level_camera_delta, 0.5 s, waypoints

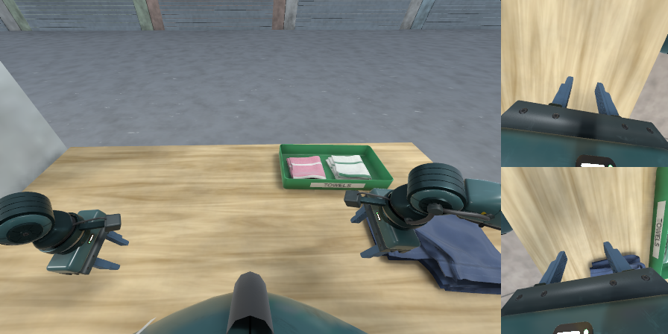R 258 427 235, -7 98 18, 3 -18 98, 69. L -309 460 209, 15 97 18, -1 18 -98, 42. Base. Head 0 42. Camera 1381, 0 67 74, 100 0 0

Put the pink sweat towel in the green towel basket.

R500500495500500500500 L500500500 B500500500
